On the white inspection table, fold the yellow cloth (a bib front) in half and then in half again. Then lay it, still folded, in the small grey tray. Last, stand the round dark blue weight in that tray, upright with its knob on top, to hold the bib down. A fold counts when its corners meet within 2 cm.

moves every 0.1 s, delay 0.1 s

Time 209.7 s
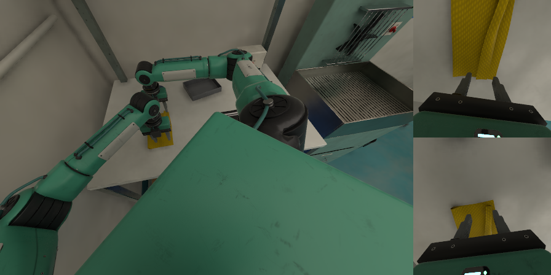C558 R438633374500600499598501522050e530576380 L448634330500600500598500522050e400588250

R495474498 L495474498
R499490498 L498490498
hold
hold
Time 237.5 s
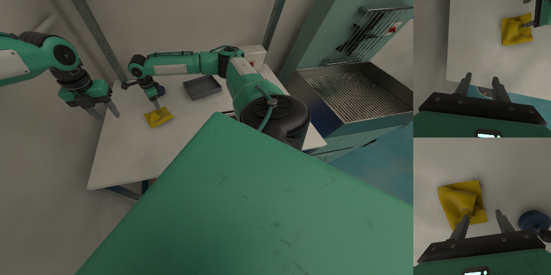C558 R430633384500600500445500583063e522574380 L412593327500600500597500525050e391513239

R520500473502499502460
R524501469502500502460e522498501
R520502473e518497501
R512508483500500501500
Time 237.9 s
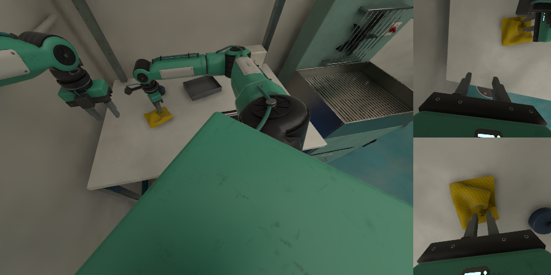C558 R436634376498600503444497583012e529574380 L412593327500600500597500525050e391513239

R504515493
R500516498
R500513499
R500508499
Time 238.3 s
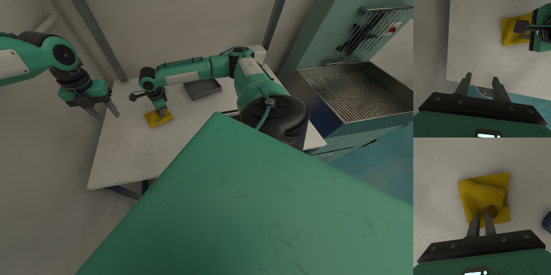C558 R439639372497600502444496583013e532575380 L412593327500600500597500525050e391513239

R501504498
R501502498
R500500499
hold
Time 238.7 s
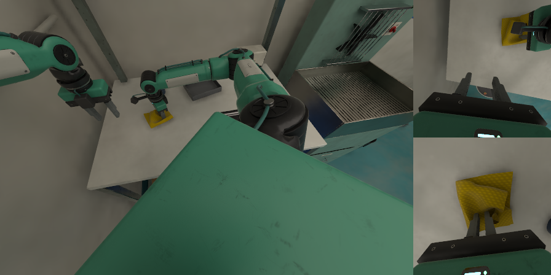C558 R439642372497600502444496583013e532576380 L412593327500600500597500525050e391513239

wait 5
R500500499
R500501499
hold
hold
R500500499501500499509
R499500501
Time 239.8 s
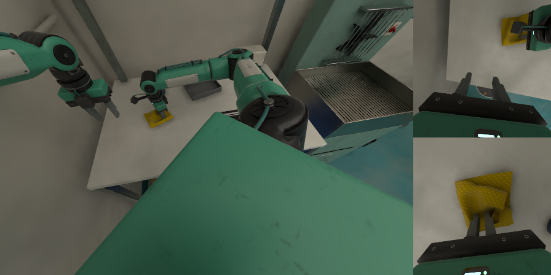C558 R439642372498600502444497583013e532576380 L412593327500600500597500525050e391513239

R498501502500500499509
R498500503499500499500
R498500503499500499509
R497500504
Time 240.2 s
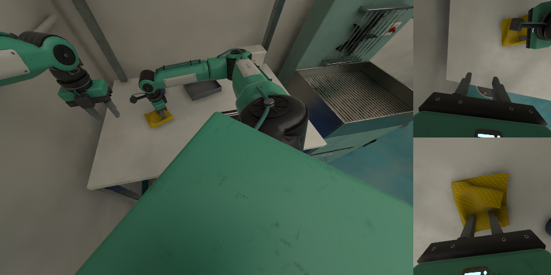C558 R438642374499600502444498583039e530576380 L412593327500600500597500525050e391513239

R497500503500500500509
R498500503
R498500503501500500508
R497500504
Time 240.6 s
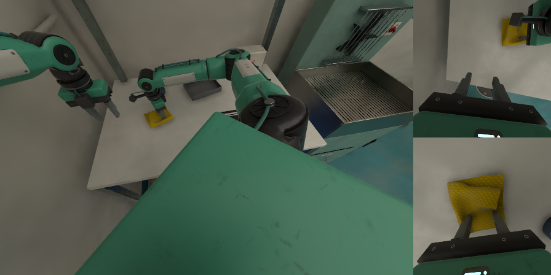C558 R437642375500600501444499583056e529576380 L412593327500600500597500525050e391513239

R497500504500500500509
R497500503
R498500503500500500509
R498500504
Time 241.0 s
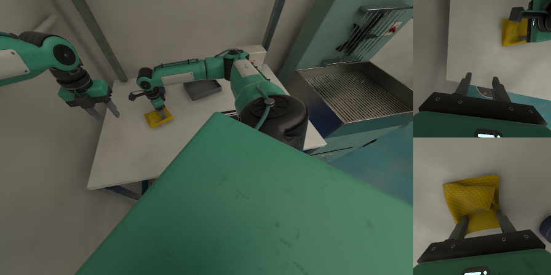C558 R435642377500600501444499583074e528576380 L412593327500600500597500525050e391513239

R498500503
hold
hold
hold
R500495500501500501500
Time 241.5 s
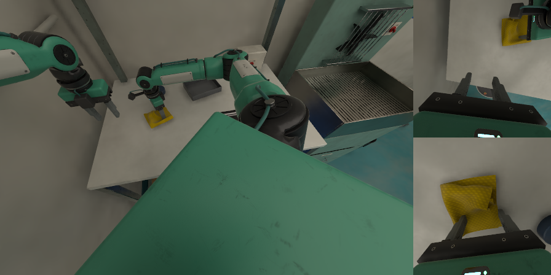C558 R435642378500600500444500583075e527576380 L412593327500600500597500525050e391513239

R499488500
R499479500
R499473498501500500511
R493473492500500500500
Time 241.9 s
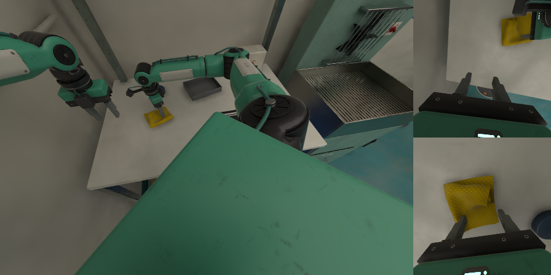C558 R435637378499600501444499583074e527575380 L412593327500600500597500525050e391513239

R486478488
R489487491
R496495496
hold
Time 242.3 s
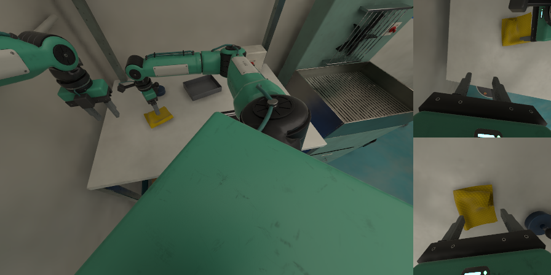C558 R431629375500600501444499583085e524573380 L412593327500600500597500525050e391513239

hold
hold
hold
R501499499499507500494
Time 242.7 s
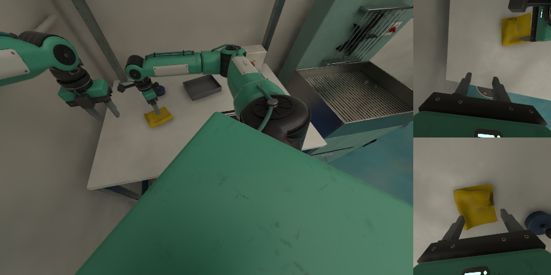C558 R431629375499600501444499583085e523573380 L412593327500600500597500525050e391513239

R502499500499514500488
R503499501499518500500
R502499501499518500494
R502499501499518500500
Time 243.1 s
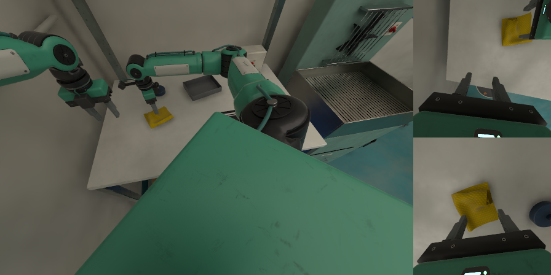C558 R431629376499600499462500593067e524574380 L412593327500600500597500525050e391513239

R502499501500517500494e500499500
R502499501500517500500
R502499500499517500494
R503500500499518500500
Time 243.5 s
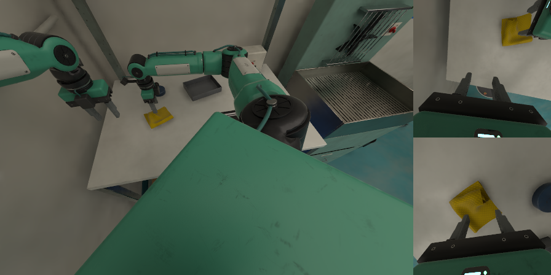C558 R432630377499600498487501599055e525574380 L412593327500600500597500525050e391513239

R503499501499518500494
R502499501499517500500
R502499501499517500494
R502499501499517500500
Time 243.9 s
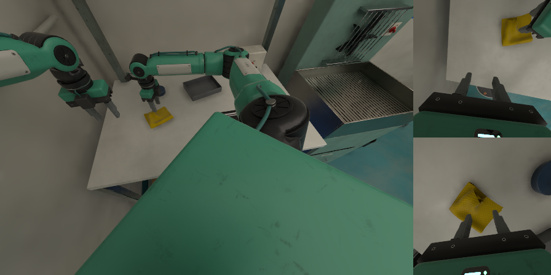C558 R433630378498600497513503599043e526575380 L412593327500600500597500525050e391513239

R502499501499518501494
R502499500500518501500
R503499500500517500494e501500500
R502499500499517500500
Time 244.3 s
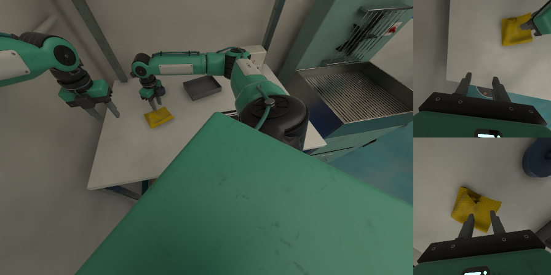C558 R434630379497600497539505592031e528575380 L412593327500600500597500525050e391513239

R502499501499517500494
R502500501499517500500
R502499501499518500494
R502499501499518500500
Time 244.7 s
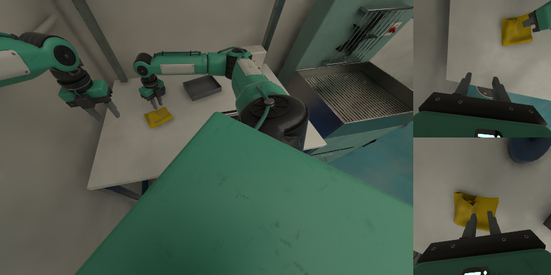C558 R435631379496600496561506579019e529575380 L412593327500600500597500525050e391513239

R502499501499517500494
R502499501499517501500e502497501
R502501501499516501500
R502511500500510500500
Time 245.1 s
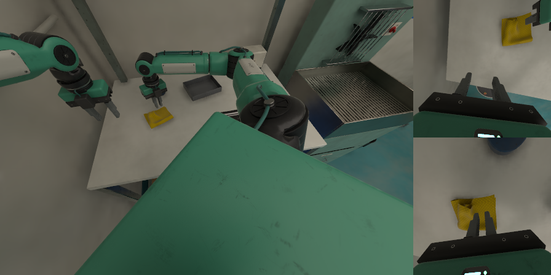C558 R435630381494600495579508560014e531575380 L412593327500600500597500525050e391513239

R501521498
R500524498
R500519499
R501513499
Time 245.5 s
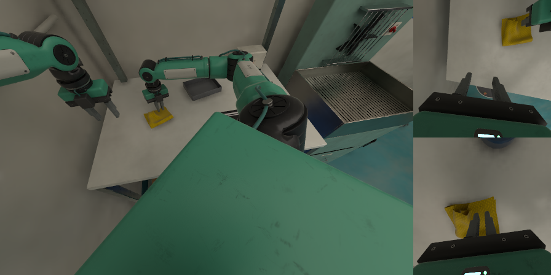C558 R435639381494600495583507556014e531577379 L412593327500600500597500525050e391513239

R501507498
hold
R500500499
hold
hold
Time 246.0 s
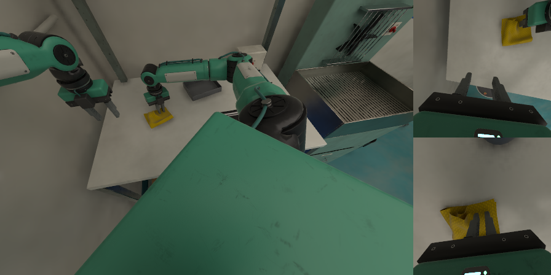C558 R435642381494600496583508556014e531579379 L412593327500600500597500525050e391513239

R500499498500500500509
R499499497501501499500
R498500496501501499510
R496500496501500499500
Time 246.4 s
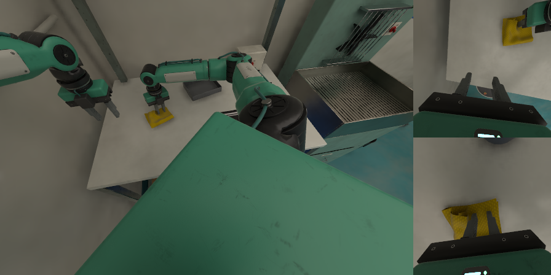C558 R435642380495600496583506555031e530579379 L412593327500600500597500525050e391513239

R496500496501500498510
R495500495
R495500495501500499510
R495500495
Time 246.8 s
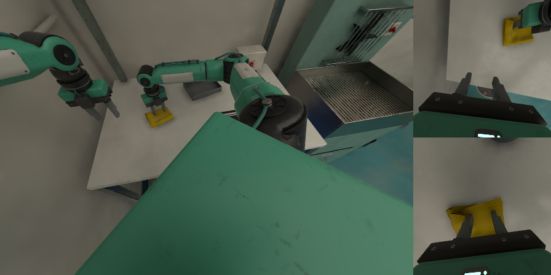C558 R433642379497600497583504555051e528580379 L412593327500600500597500525050e391513239

R496500496501500500509
R495500496
R495500495500500500510
R495500495
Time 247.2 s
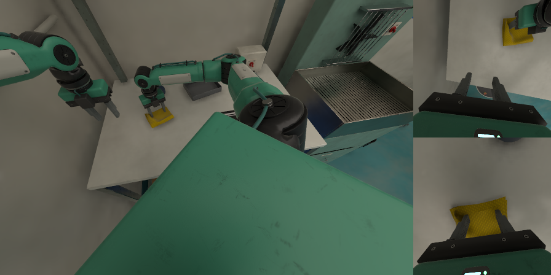C558 R431642378497600499583503555070e525580379 L412593327500600500597500525050e391513239

R496500496500500500510
R495500496
R495500496500500500510
R495500495
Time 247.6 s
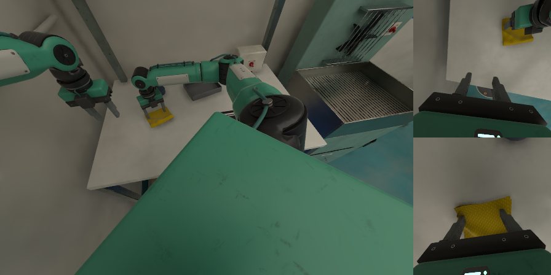C558 R429642376498600499583502555090e523581378 L412593327500600500597500525050e391513239

R496501495500500500497
hold
hold
hold
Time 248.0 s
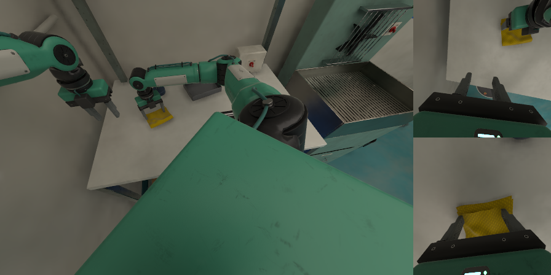C558 R428642376499600499583502555089e521581378 L412593327500600500597500525050e391513239

hold
R500500498
hold
R500500498500500500503
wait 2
R500500498500500501497
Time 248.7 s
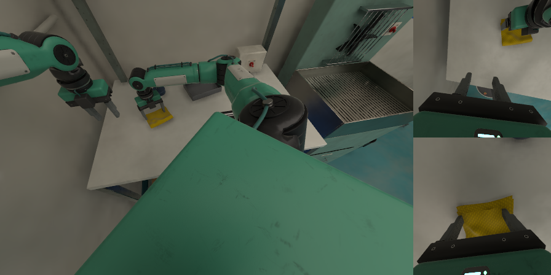C558 R428642375499600499584501555092e521581378 L412593327500600500597500525050e391513239

hold
R500500499
R499500500
R498500501
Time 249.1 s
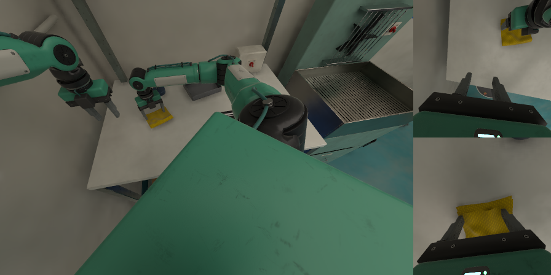C558 R428642376499600499584501555089e521581378 L412593327500600500597500525050e391513239

R498500502
R498500502499500500503
R498500502
R498500501
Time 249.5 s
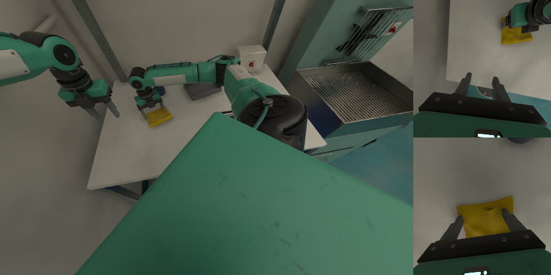C558 R427642377499600499584501555092e520581378 L412593327500600500597500525050e391513239

R499500500500499501497
hold
R500500499500500501500
hold
